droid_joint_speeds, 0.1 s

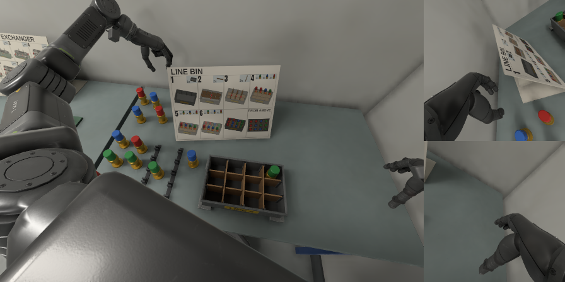R joints 64 78 -72 123 -127 61 -128, 426 -328 1026, 0 0 -100, 100 1 0, 96, tips 15 -12 123, 21 106 124, 4 106 125, -13 107 122, -28 104 102. L joints 65 67 -50 60 107 -79 -60, 503 505 1086, 5 -4 -100, -68 74 -6, 41, tips 15 -19 125, 23 -75 126, 6 -75 125, -10 -40 66, -21 -40 59. Torso joints 395. Base. Head 28 56. Camera 54 34 1475, 49 26 -83, 47 -88 0

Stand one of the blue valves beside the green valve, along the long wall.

[0.00, 0.00, 0.00, 0.00, 0.00, 0.00, 0.00, 0.00, 0.000, 0.000, 0.000, 0.000, 0.000, 0.000, 0.000, 0.000, 0.000, 0.000, 0.000, 0.000, 0.000, 0.000, 0.000, -0.30, -0.02, 0.02, -0.44, 0.00, 0.16, -0.36, 0.57, 0.000, 0.000, 0.000, 0.000, 0.000, 0.000, 0.000, 0.000, 0.000, 0.000, 0.000, 0.000, 0.000, 0.000, 0.000, 0.000, 0.000, 0.000, 0.00, 0.00, 0.00]
